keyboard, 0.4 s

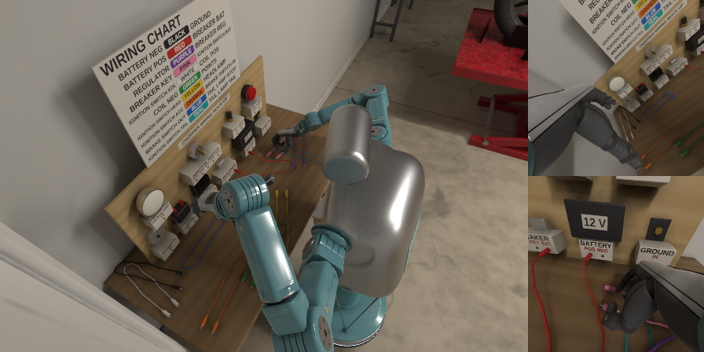R 2 1083 1021, -37 81 -45, -74 3 67, 12, tips 17 28 107, 18 66 108, 6 43 74. L -147 644 381, 0 100 0, 87 0 -49, 96, tips 15 12 123, 21 -106 124, 4 -106 125. Base. Camera 1927, -5 78 62, 100 6 0

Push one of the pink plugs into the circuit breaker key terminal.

R> d5 f6 w7 i1 q2 j1
